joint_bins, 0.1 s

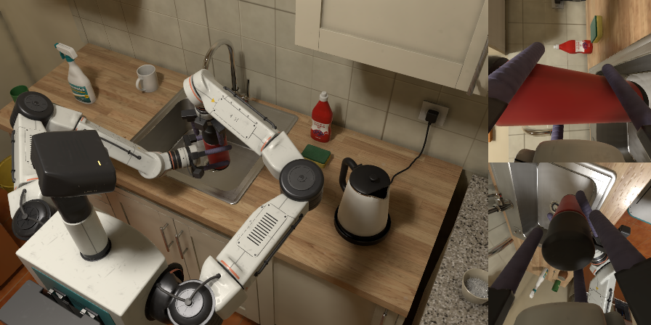R joints 104 18 96 91 58 106 67, 621 76 271, 26 15 -95, -41 -88 -25, 85. L joints 111 49 42 122 -60 47 54, 657 65 164, 76 -64 -7, -22 -14 -97, 103. Torso joints 790. Camera -250 -617 1328, 56 38 -74, 50 -86 -6

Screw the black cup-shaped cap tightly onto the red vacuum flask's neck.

128 128 128 128 128 128 128 187 128 128 128 128 128 128 128 205 128
